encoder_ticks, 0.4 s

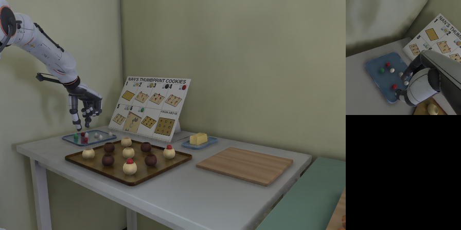R joints -36 19 88 -30 44 20, 635 391 83, 0 2 -100, 96 27 1, 16, tips 21 40 177, 21 93 178, 9 62 106, -14 57 94, -31 56 85. Torso joints 320. Base. Camera -85 -568 343, 81 56 -19, 57 -82 -1
1638,2269,3052,1704,2549,2281,16,21,40,177,21,93,178,9,62,106,-14,57,94,-31,56,85,320,0,0,2048

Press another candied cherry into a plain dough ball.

1638,2283,3071,1709,2514,2282,16,21,40,177,21,93,178,9,62,106,-14,58,94,-30,56,84,320,0,0,2048
